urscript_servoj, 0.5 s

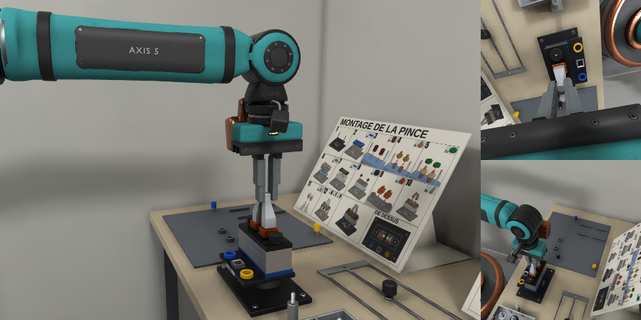R joints 13 -4 96 0 88 -93, 600 -128 177, 0 0 -100, -98 17 0, 13. Camera 221 -653 364, 52 83 -19, 85 -53 -1
servoj([0.2352, -0.0723, 1.6771, 0.0037, 1.5340, -1.6305])
rq_move(226)

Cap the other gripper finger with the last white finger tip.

servoj([0.2346, -0.0715, 1.6804, 0.0035, 1.5311, -1.6385])
rq_move(191)
